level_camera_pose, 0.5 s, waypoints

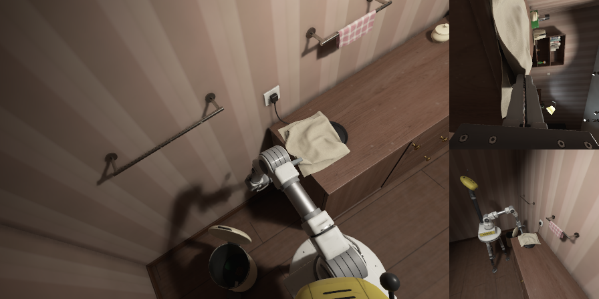R 82 1141 596, 90 12 43, 20 -97 -15, 2. Camera 1973, -20 83 52, 97 23 0
R520785399590512543520403485002

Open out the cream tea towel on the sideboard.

R519780396589512543506402516000
